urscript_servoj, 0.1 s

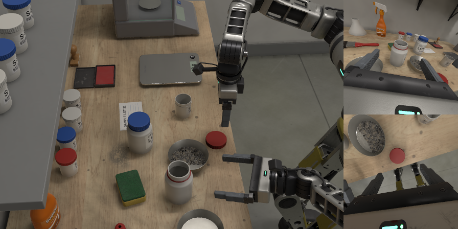R joints 107 19 -96 94 -75 88 -100, 425 -30 1028, 0 0 -100, -11 -99 0, 100. L joints 95 75 -123 139 -27 -49 -72, 461 204 1021, 94 -29 -15, -30 -95 0, 110. Torso joints 405. Camera 629 915 1959, -4 -71 -71, -100 6 -1
servoj([1.8590, 0.3366, -1.6743, 1.6439, -1.3027, 1.5409, -1.7463]) # right
rq_move(23) # right
servoj([1.6565, 1.3152, -2.1543, 2.4246, -0.4661, -0.8557, -1.2554]) # left
rq_move(0) # left
set_torso([0.405])

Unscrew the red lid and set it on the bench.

servoj([1.8579, 0.3348, -1.6751, 1.6415, -1.3029, 1.5414, -1.7471]) # right
servoj([1.6647, 1.3368, -2.1525, 2.4435, -0.4564, -0.8491, -1.2707]) # left
